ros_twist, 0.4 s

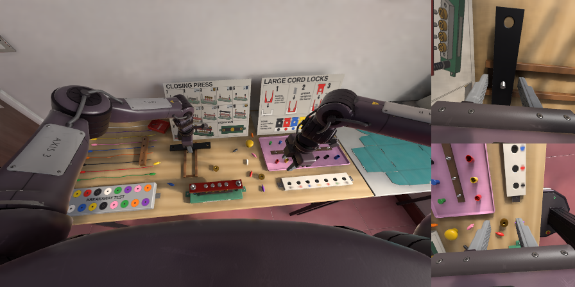R 383 -296 156, 0 0 -100, -100 -5 0, 44. L 559 119 23, 1 0 -100, -100 -6 -1, 52. Base. Head -2 56. Camera 127 -4 690, 55 -1 -83, -3 -100 0

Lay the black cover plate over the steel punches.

right_twist: {linear: {x: 0.000, y: 0.000, z: 0.000}, angular: {x: 0.00, y: 0.00, z: 0.00}}
right_gripper: {position: 0.044}
left_twist: {linear: {x: -0.001, y: 0.001, z: 0.001}, angular: {x: 0.00, y: 0.01, z: 0.00}}
left_gripper: {position: 0.000}
cmd_vel: {linear: {x: 0.000, y: 0.000}, angular: {z: 0.000}}
head: {pan: 0.00, tilt: 0.00}
